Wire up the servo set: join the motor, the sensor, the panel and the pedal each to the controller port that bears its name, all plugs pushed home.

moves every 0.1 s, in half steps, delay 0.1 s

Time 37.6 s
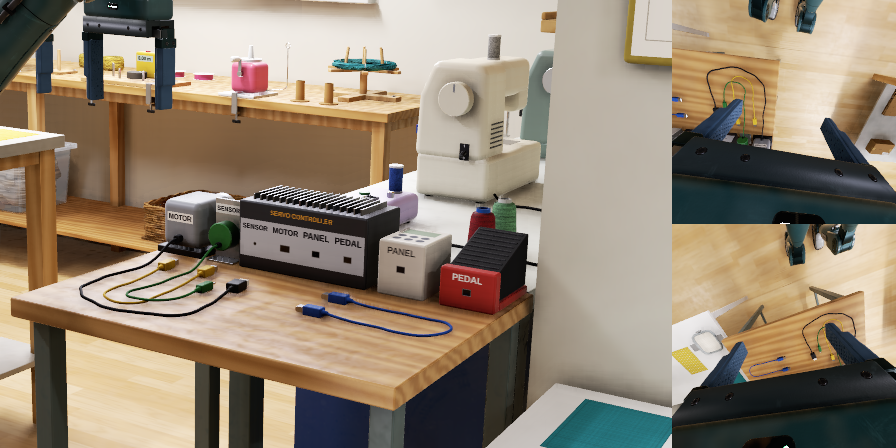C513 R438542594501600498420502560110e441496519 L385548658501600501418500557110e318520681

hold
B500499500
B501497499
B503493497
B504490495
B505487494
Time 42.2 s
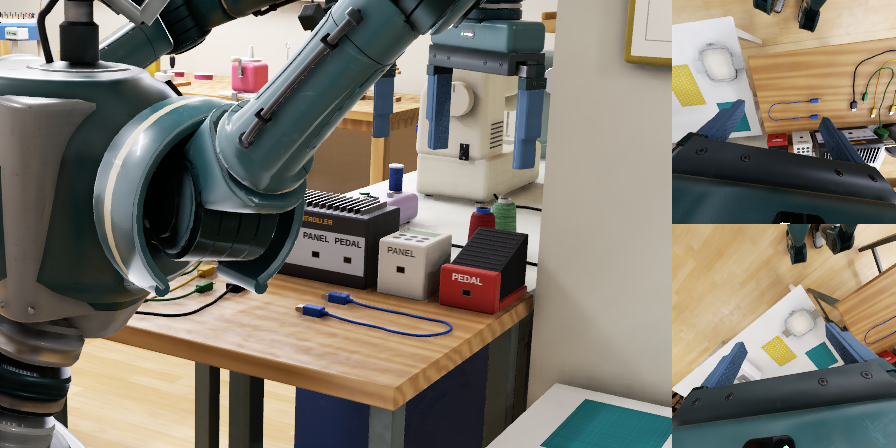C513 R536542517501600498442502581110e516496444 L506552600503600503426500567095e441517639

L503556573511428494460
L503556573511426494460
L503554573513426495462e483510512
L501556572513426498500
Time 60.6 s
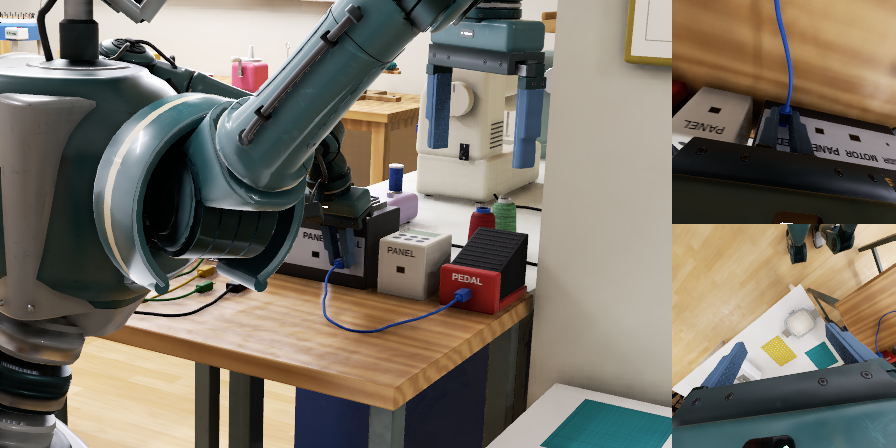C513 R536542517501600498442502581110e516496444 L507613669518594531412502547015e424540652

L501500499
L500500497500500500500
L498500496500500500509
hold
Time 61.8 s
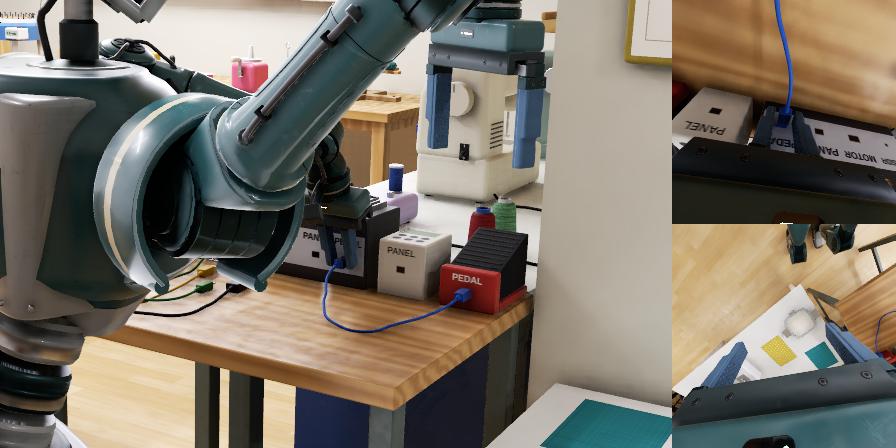C513 R536542517501600498442502581110e516496444 L507613668518593531412501547027e424540652

L493478490e493482499
L484458482
L461450475
L435452473499500501497
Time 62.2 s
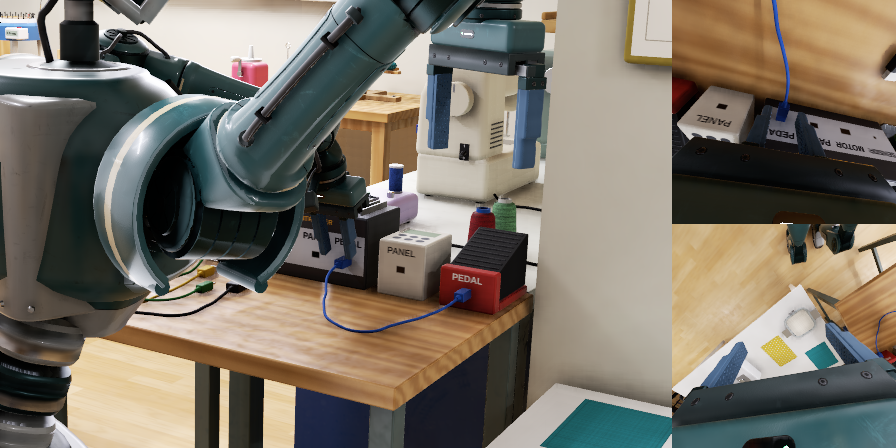C513 R536542516501600498442502581110e516496444 L502605665518593532412502547034e419535652

L416474485
L405496497499498501500
L401506504
L404504504
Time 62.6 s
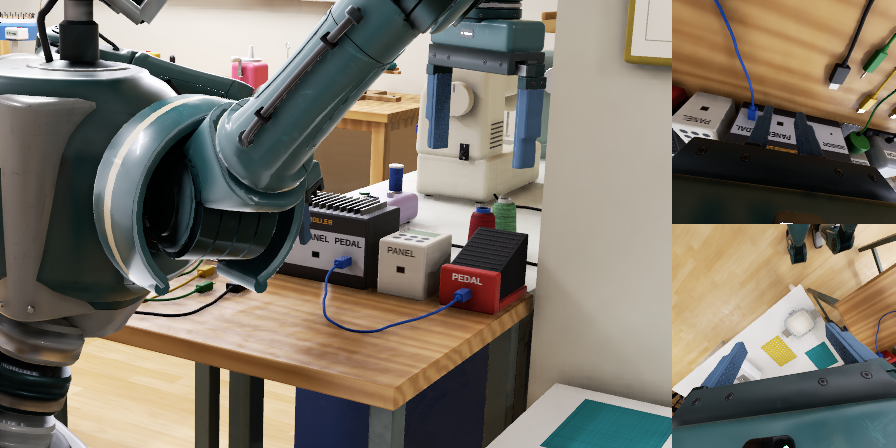C513 R536542517501600498442502581110e516496444 L485602662518593531411501546031e404536653

L404510501500498500500
L407516498
L416522496
L433522495
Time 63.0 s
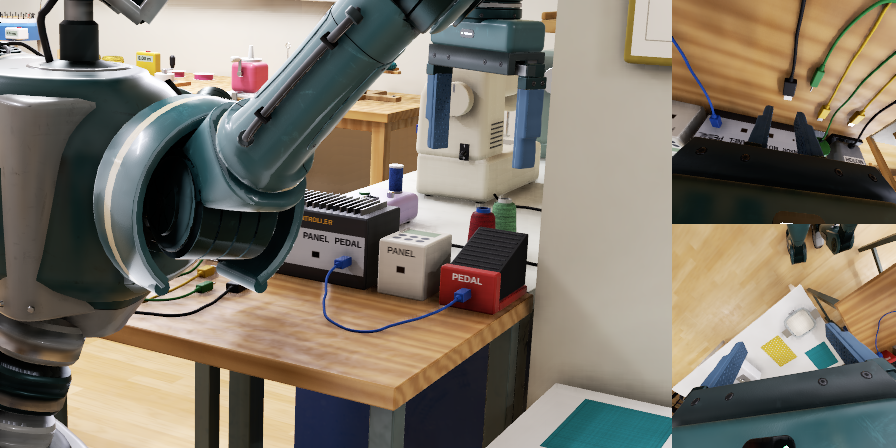C513 R536542517501600498442502581110e516496444 L465605662518593531411502545031e382543649

L452520496
L467514497499498501500
L482508499
L493502502
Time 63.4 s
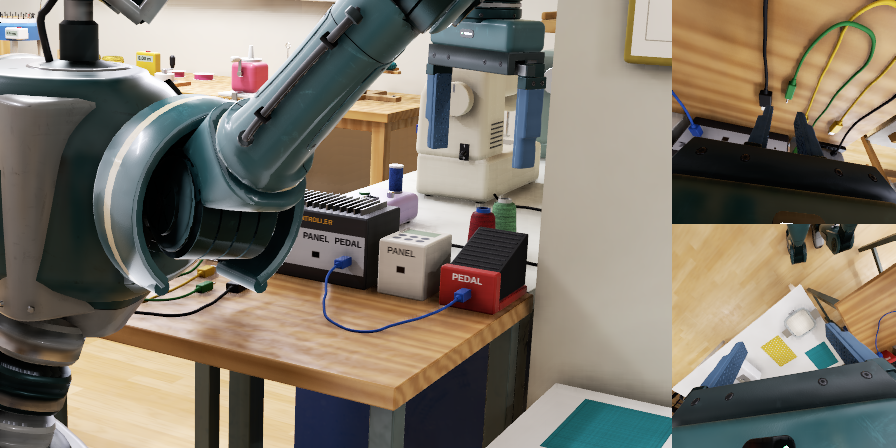C513 R536542517501600498442502581110e516496444 L455608661517593531411502545031e370549644

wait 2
L500500500
hold
L500504500
L501526501
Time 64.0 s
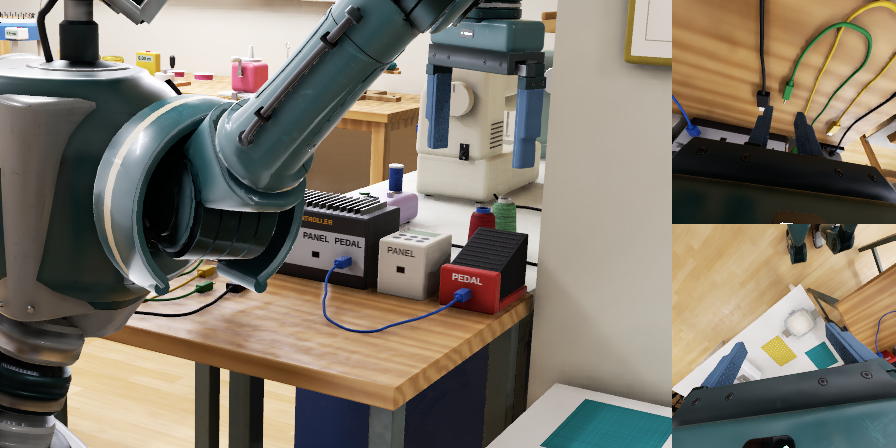C513 R536542517501600498442502581110e516496444 L455608661517594531411502545031e370549644

L503548503500502500500
L501554501
L500548500
L500534500
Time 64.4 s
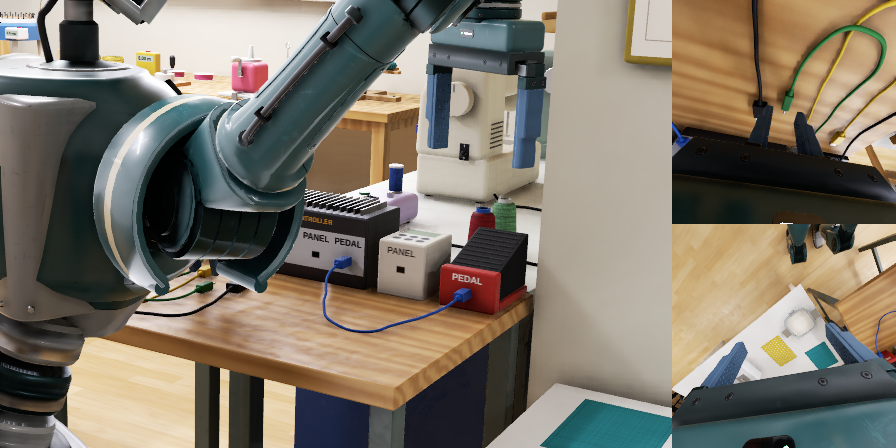C513 R536542517501600498442502581110e516496444 L455617662517594531411501545031e371549645

L500520500
L500510500
hold
hold
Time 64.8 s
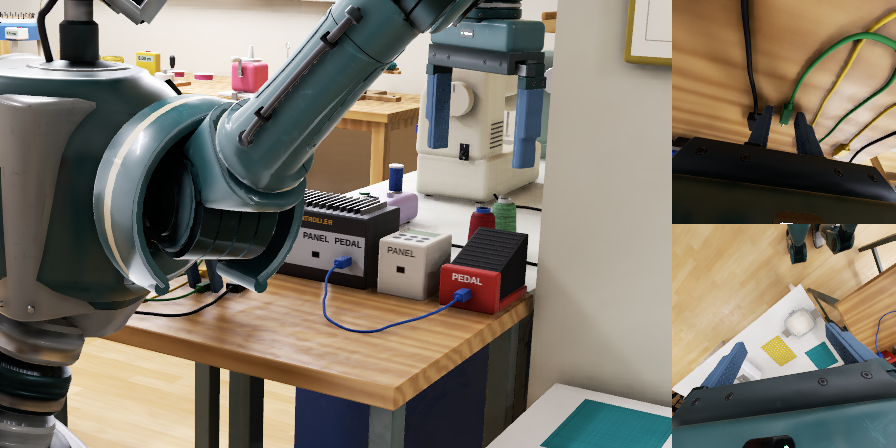C513 R536542517501600498442502581110e516496444 L455622662517594531411502545031e373549645

L500498500500500500469
hold
L500500500
hold
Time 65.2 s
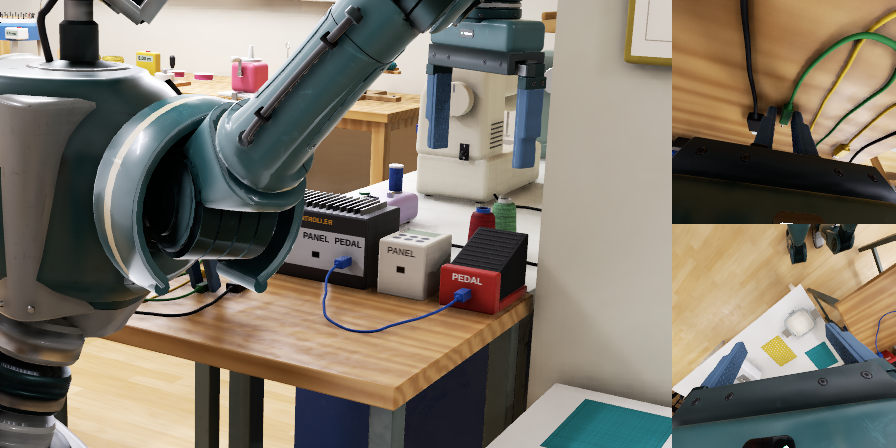C513 R536542517501600498442502581110e516496444 L455622662517594531411502545013e373549645

hold
hold
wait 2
L504482504
L509462511
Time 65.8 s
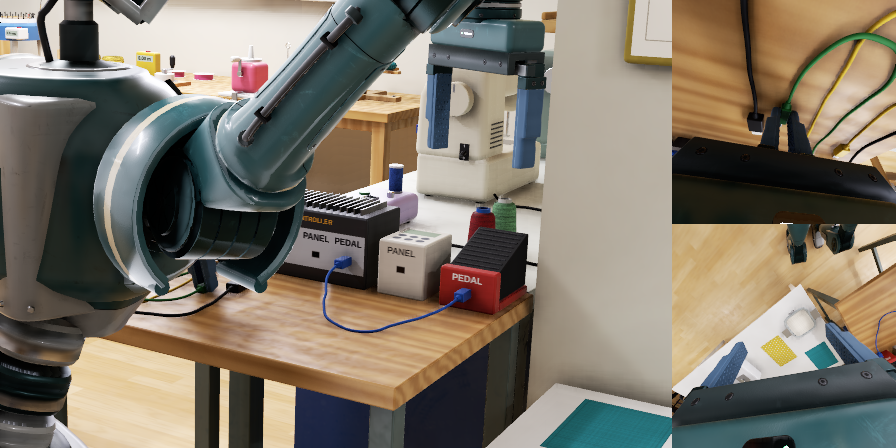C513 R536542517501600498442502581110e516496444 L455621662517594531411501545012e373549645

L518448528
L531448545
L542468561500502500500
L544492568
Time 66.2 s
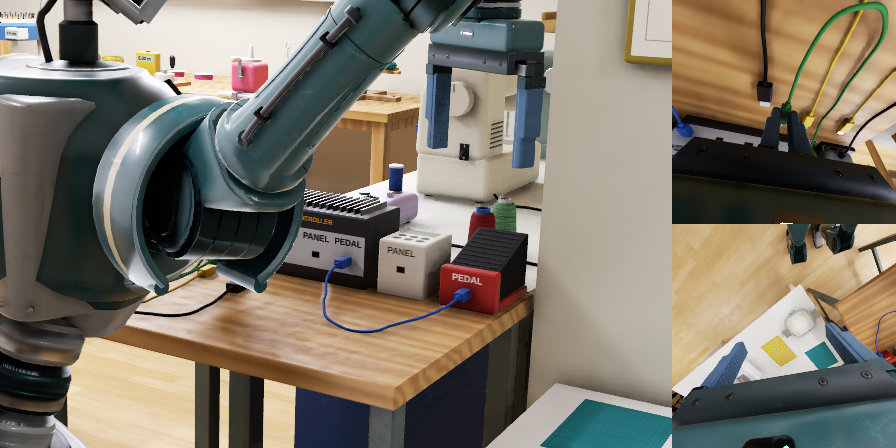C513 R536542517501600498442502581110e516496444 L460611669517594531411502546012e375547646

L538504562501502501500
L530506550e540484513
L521504536
L514502524501500499500
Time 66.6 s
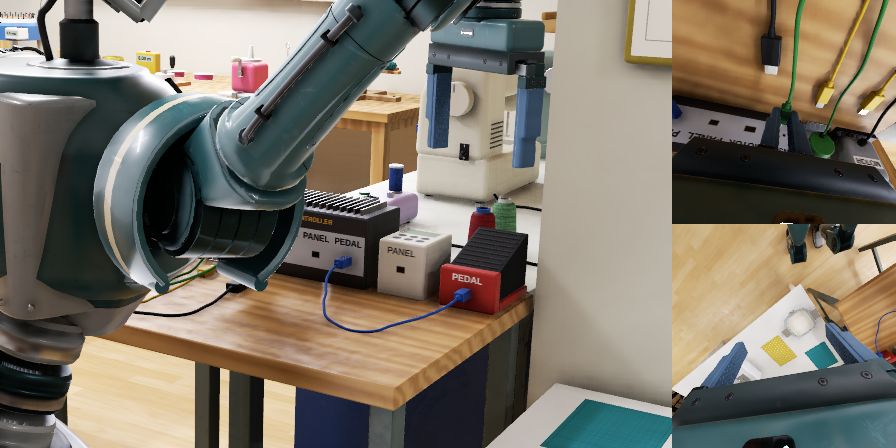C513 R536542517501600498442502581110e516496444 L468612682517594531412501547012e385544650

L506502511
L502502504
hold
L500500500
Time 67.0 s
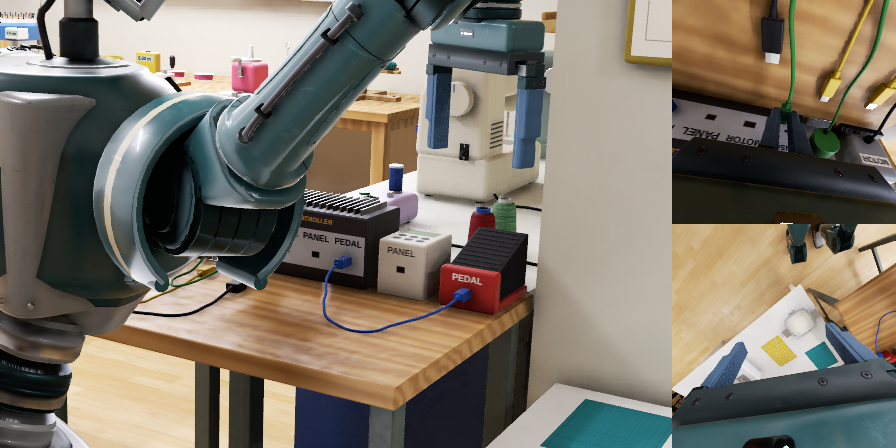C513 R536542517501600498442502581110e517496444 L469612684517593531412501547012e388543651

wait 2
L493500510
L488500519501500499500
L494500519
L503500517
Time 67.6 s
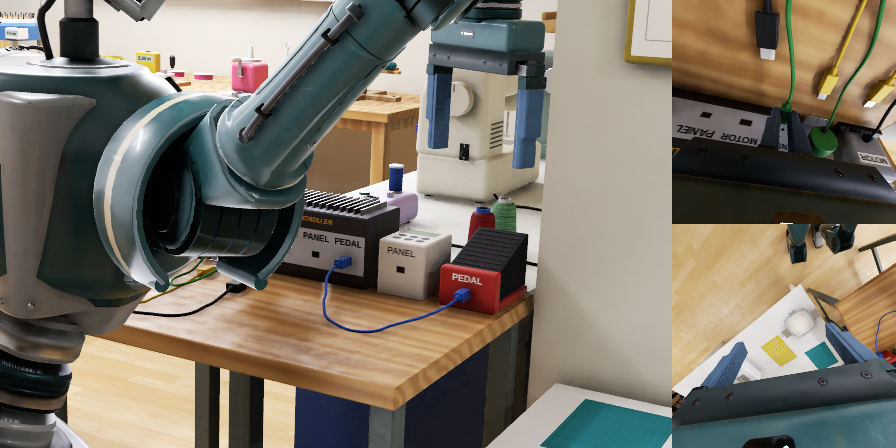C513 R536542517501600498442502581110e517496444 L467612687518593531412501547012e387544651

L510500515
L509500514
L506500511
L505500507
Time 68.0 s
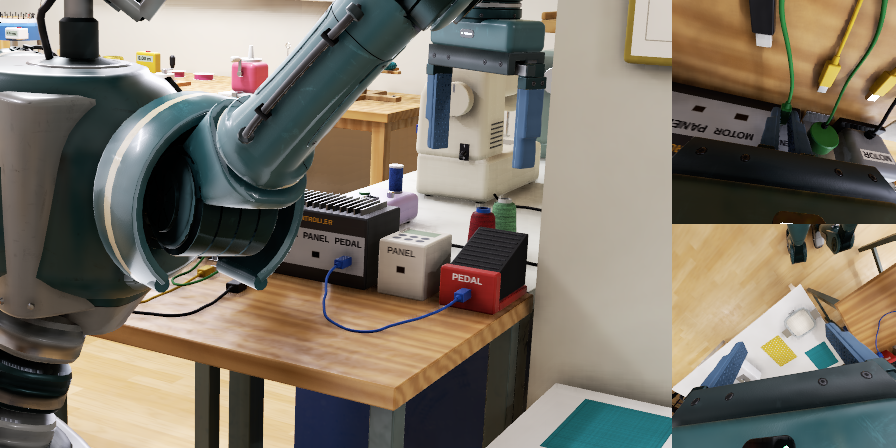C513 R536542516501600498442502581110e517496444 L469613689518593531412501547012e389544651

hold
hold
L505498510
L509498517
L512498519
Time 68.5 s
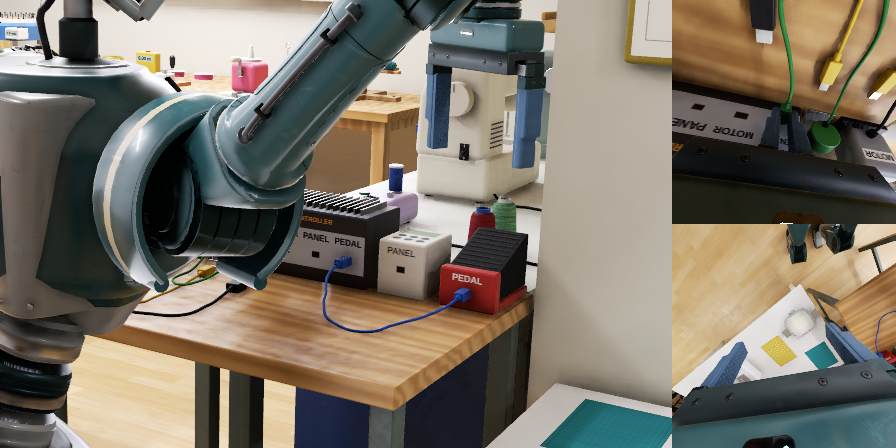C513 R536542516501600498442502581110e517496444 L469612690517594530412501547012e390543652

L511498518
L509498514
L508498512
L505498507
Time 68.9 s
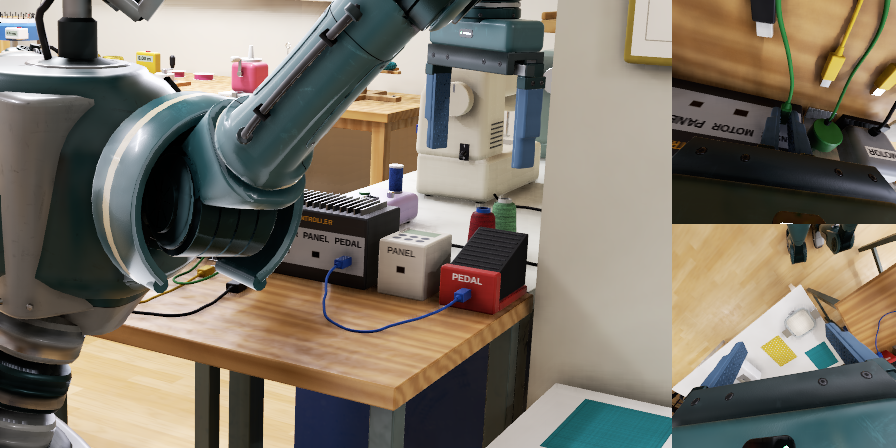C513 R536542516501600498442502581110e517496444 L469612691517594530412501547012e391543652

L503498503
L501498501
hold
hold
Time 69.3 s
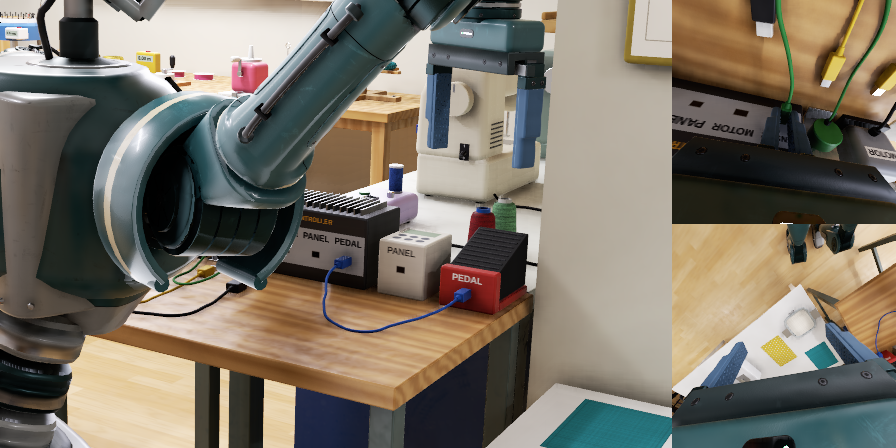C513 R536542517501600498442502581110e517496444 L469613691518594531412501547012e390544652

L503500500501500499509
L504500498
L504500496
L503500494500500500509
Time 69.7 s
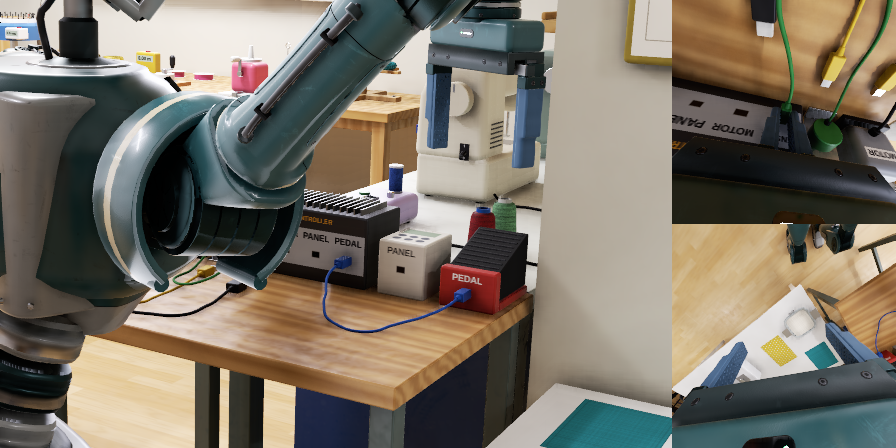C513 R536542517501600498442502581110e517496444 L470613691518593531411501546012e390544652

L500500494500502500509
hold
L501500496500500500509
hold
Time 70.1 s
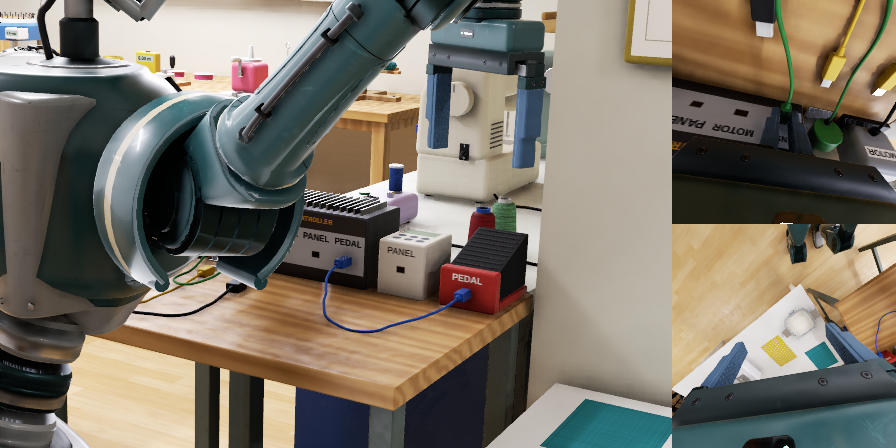C513 R536542517501600498442502581110e517496444 L470613691518593532411501546013e390544652

hold
L501500496499502499514
L501500496499502499504
L498498496499500501518
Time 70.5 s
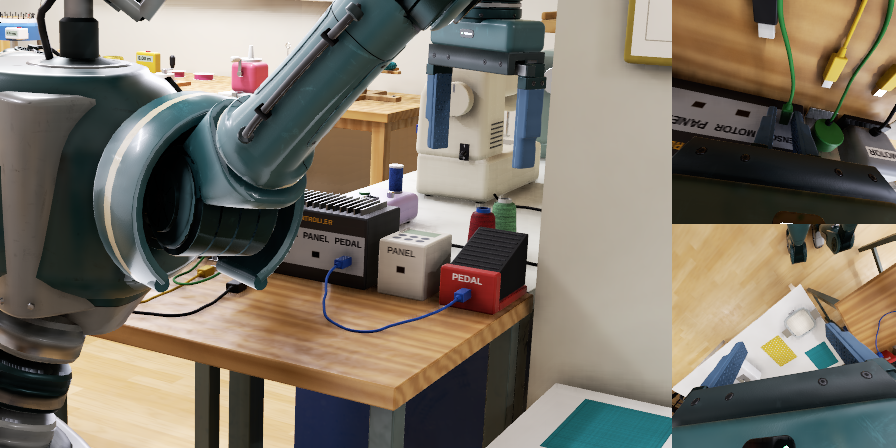C513 R536542516501600498442502581110e517496444 L470612690518593532412501547018e390544651

L495486490
L492470479
L487460458500496500500
L488462440500490500500
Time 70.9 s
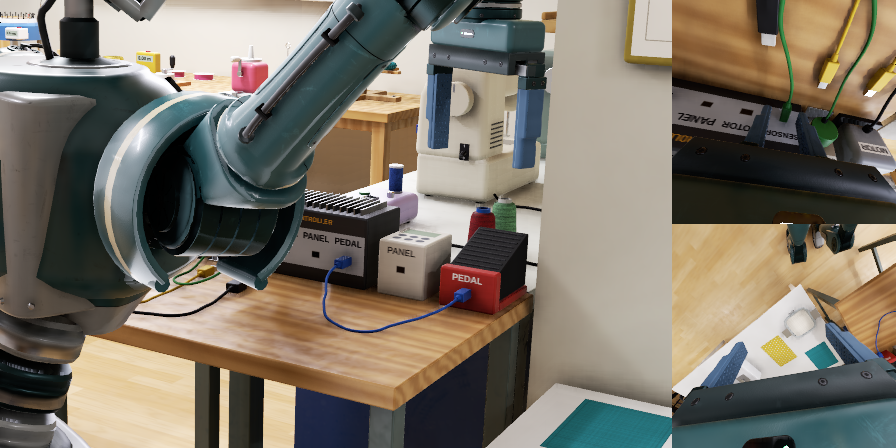C513 R536542517501600498442502581110e517496444 L468608687517593531411501546039e388543651

L490484428500488500500
L494508421499488499500
L497518432497490500500
L501518446499492501500e509494503
